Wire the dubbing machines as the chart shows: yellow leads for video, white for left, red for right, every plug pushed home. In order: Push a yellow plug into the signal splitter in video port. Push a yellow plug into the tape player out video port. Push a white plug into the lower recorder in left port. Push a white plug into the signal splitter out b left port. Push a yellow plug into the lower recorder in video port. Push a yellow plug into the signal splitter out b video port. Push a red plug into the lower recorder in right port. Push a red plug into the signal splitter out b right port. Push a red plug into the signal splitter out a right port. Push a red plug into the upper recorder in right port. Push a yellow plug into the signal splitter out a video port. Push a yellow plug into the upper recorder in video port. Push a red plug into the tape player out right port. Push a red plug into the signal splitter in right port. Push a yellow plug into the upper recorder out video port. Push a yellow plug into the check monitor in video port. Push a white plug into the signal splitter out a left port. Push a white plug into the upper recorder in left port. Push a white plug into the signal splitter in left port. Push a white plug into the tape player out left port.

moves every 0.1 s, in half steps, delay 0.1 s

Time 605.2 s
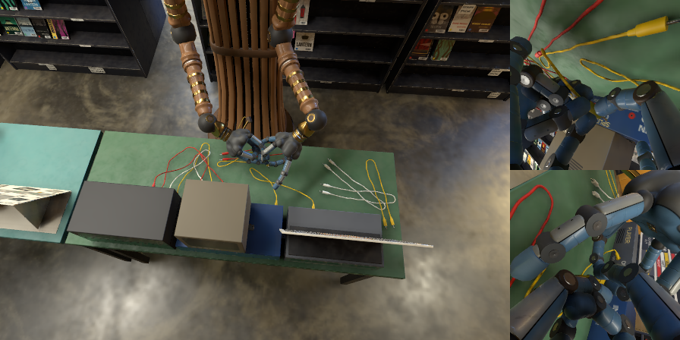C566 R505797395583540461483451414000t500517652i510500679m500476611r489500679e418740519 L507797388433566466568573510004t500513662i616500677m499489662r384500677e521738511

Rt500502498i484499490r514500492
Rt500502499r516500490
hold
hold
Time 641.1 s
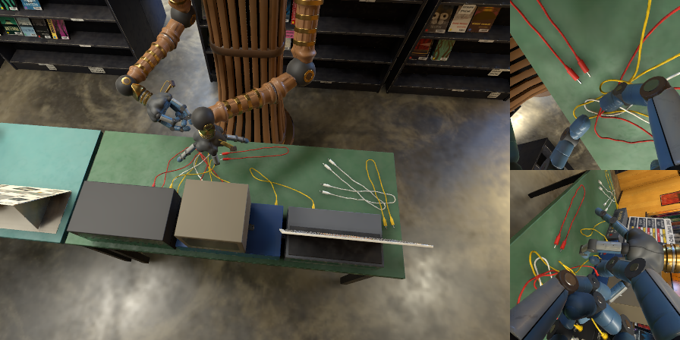C566 R425771422583540460482451415000t500515656i517500679m500476611r483500679e417736542 L450795402498600506528506404025t500522663i646500657m500477663r354500658e539729453

Rt500504494 L504530502490514497500
L502516501
L502504501497502501500
L502498501
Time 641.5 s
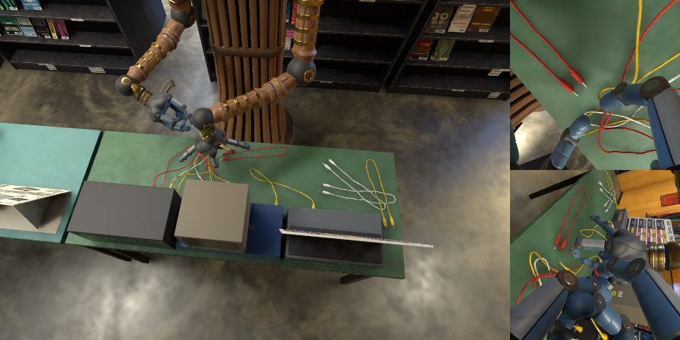C566 R425771422583540460483451414000t500517652i517500679m500476611r483500679e417736542 L450801401501600500520500402025t500522663i646500657m500477663r354500658e540729454

hold
Rt500502498
Rt500502499
hold
R504498502t500502500 L504498502
Rt500502500
Rt500502500
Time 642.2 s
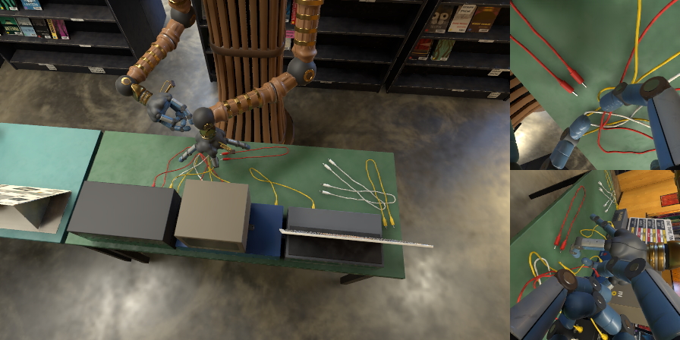C566 R426771422583540460483451414000t500516654i517500679m500476611r483500679e417736542 L450801401500600500520500402025t500522663i646500657m500477663r354500658e540729455

Rt500503498
Rt500504495
L506506501500502500500
Rt500504494 L514518503500506500500
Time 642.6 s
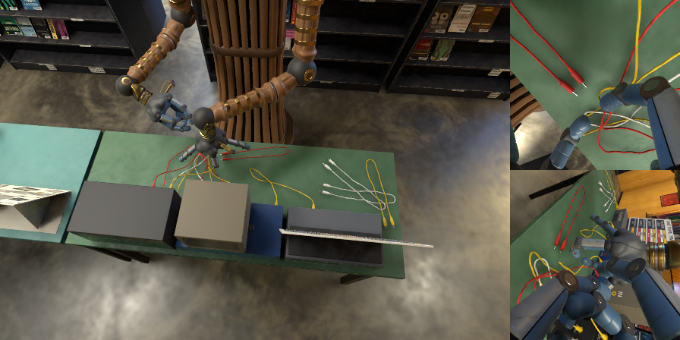C566 R426771422583540460483451414000t500516655i517500679m500476611r483500679e417736542 L451801401500600500520500402025t500522663i646500657m500477663r354500658e540729455

L522528504500508500500
L528534507500512500500
L529540510500514500500
Rt500502498 L529540510500514500500
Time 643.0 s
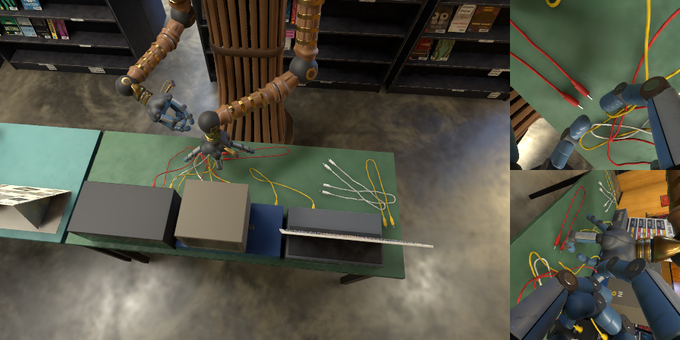C566 R426771422583540460483451414000t500517652i517500679m500476611r483500679e417736542 L455808402500600500512500401025t500522663i646500657m500477663r354500658e542731458

Rt500502499 L523536507499510502500
L513530504
Rt500502499 L505522498
Rt500502499 L504512493
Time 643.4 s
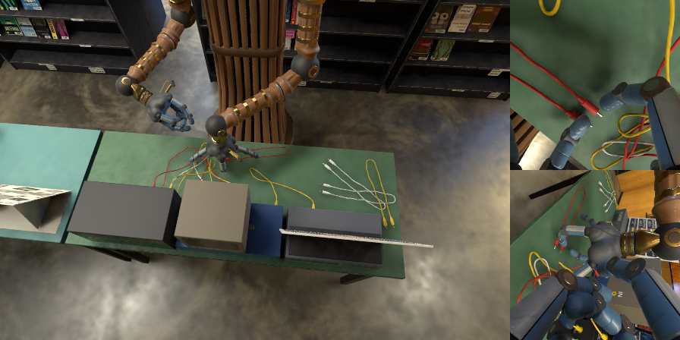C566 R426771422583540460483451414000t500517653i517500679m500476611r483500679e417736542 L459816403499600500506500400025t500522663i646500657m500477663r354500658e544733462

Rt500502500 L504504488
Rt500502500 L504502488
Rt500502498 L503504490
Rt500504495 L503504490
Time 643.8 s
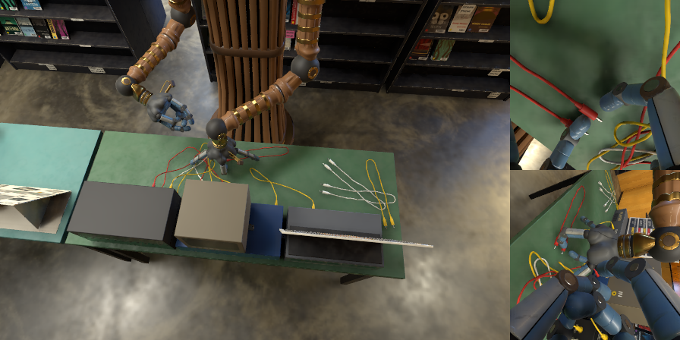C566 R426771422583540460483451414000t500515656i517500679m500476611r483500679e417736542 L459817400500600500506500400025t500522663i646500657m500477663r354500658e544732460

Rt500504494 L502504487
Rt500504495 L502506487
Rt500503496 L501508489498500499500
L502510496
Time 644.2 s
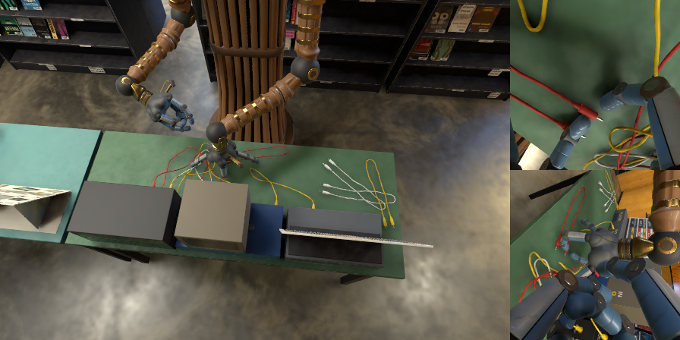C566 R426771422583540460483451414000t500517652i517500679m500476611r483500679e417736542 L460818398500600501506501400024t500522663i646500657m501478662r354500658e544730457

L501510503
Lm499497502
Rt500502499 Lm499496503
Lm500498501
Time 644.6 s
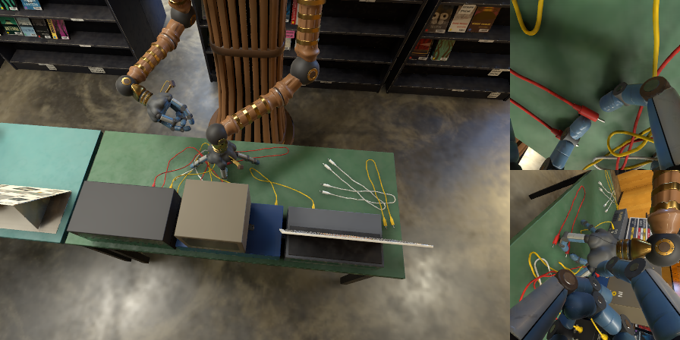C566 R426771422583540460483451414000t500517652i517500679m500476611r483500679e417736542 L460819397500600500506500400024t500522662i646500657m500478662r353500657e543730456

Rt500502499 Lt500501501
Rt500502499
Rt500502500 Lt500499501m500501501
Rt500502500 Lt500493501m500507501
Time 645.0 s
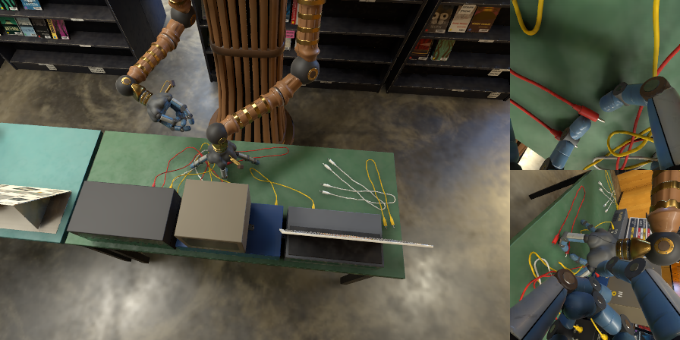C566 R426771422583540460483451414000t500516654i517500679m500475611r483500679e417736542 L460819397500600500506500400024t500522662i646500657m500478662r353500657e544730457

Lt500499500m500501500
Rt500504495 Lt500497498i496500503m500506497r505500504
Lt500494496i492500506m500510494r507500506
Rt500504494 Lt500492496i492500506m500512493r507500506
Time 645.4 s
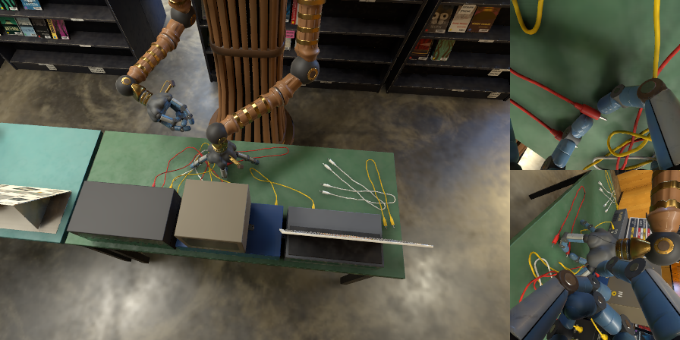C566 R426771422583540460483451414000t500516655i517500679m500476611r483500679e417736542 L459819397499600500506500400014t500518661i643500659m500484661r354500657e544730457

Li492500506m500508495r508500506
Lt500496498i492500506m499506496
L503502504t500496498i492500506r508500506
Li492500506m499507496
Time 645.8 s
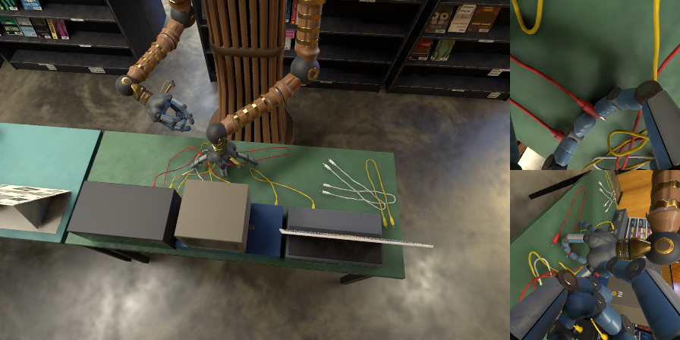C566 R426771422583540460483451414000t500517652i517500679m500476611r483500679e417736542 L459819397499600500506500400006t500513660i639500663m501488659r356500659e544730457

Rt500502499 Lt500496498r508500506
hold
Rt500502499 L503496504t500495497i492500505m499508495
Rt500502499 L504488502
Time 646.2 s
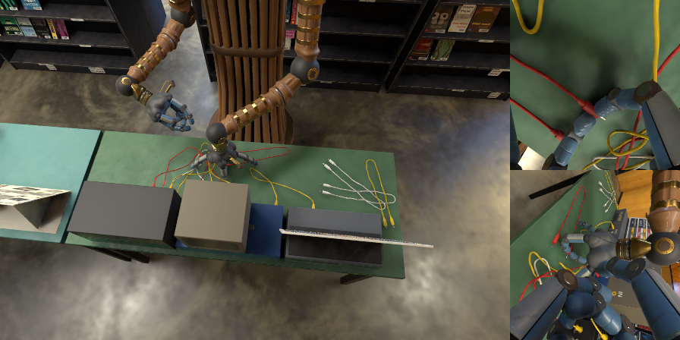C566 R426771422583540460483451414000t500517653i517500679m500476611r483500679e417736542 L459819397500600500506500400005t500513660i637500664m501488660r357501659e544730457

Rt500502500 L503486504i492500505r508499506
Rt500502500 L504484504t500495497i492500505r508499506
Rt500503498 L504480504i492500504r508499505
Rt500504495 L503480504i493500504r508500505
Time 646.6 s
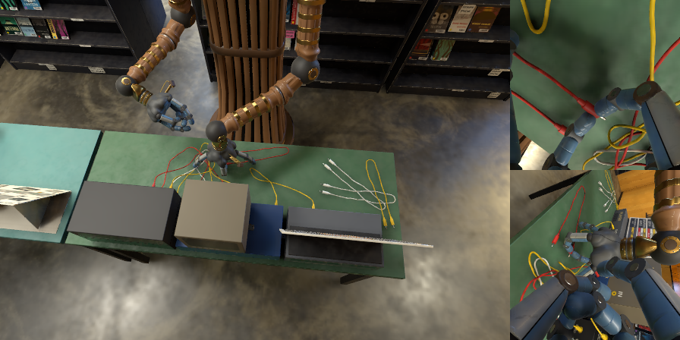C566 R426771422583540460483451414000t500515656i517500679m500476611r483500679e417736542 L460816398500600500506500400005t500513661i627500671m501488660r366500666e544731458

L500486504i494500503r508500505
Rt500504495 L501494503
Rt500503496 Li495500503m499509494r506500504
Lr507500504
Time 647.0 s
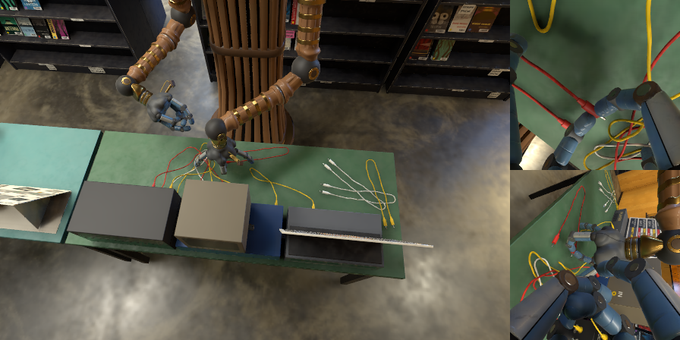C566 R426771422583540460483451414000t500517653i517500679m500476611r483500679e417736542 L460813398500600500506500400005t500513661i620500674m501488660r375500672e545731458

Li496500502r507500504
Lt500494496r507500504
Rt500502498
Rt500502499
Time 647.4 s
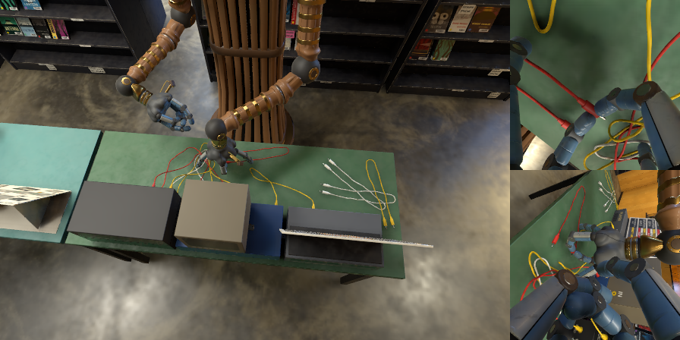C566 R426771422583540460483451414000t500517652i517500679m500476611r483500679e417736542 L460813398500600500506500400005t500513661i616500676m501488661r382500676e545731458

hold
Rt500502500
R507502499 L507492499501494503500
R513504496t500502500 L515482496503486508500
R519506494t500502498 L523472494505480512500
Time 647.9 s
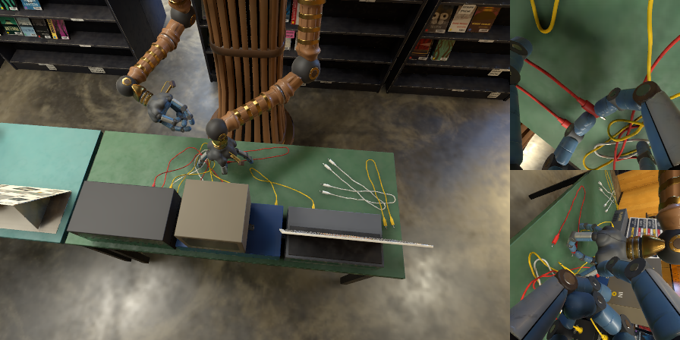C566 R426772422583540461483451414000t500516655i517500679m500476611r483500679e417736542 L460812398498600500510500400005t500513661i616500677m501488661r384500677e545731459

R524508492t500504495 L526466493506476514500
R525510490 L526466493506474514500
R526512488t500504495 L525468495506472514500
R529514487t500503496 L525472495506472514500
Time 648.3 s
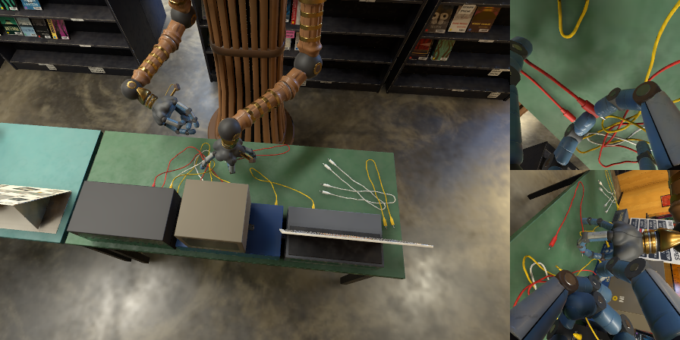C566 R431774419583540461483451414000t500517653i517500679m500476611r483500679e417736541 L465805396487599503528507404005t500513661i616500677m501488661r384500677e548734467

R531514487 L523478494506474514500
R531512487 L521486495506474514500
R530514488 L520492496506472514500
R532514489t500502499 L519494498506472514500
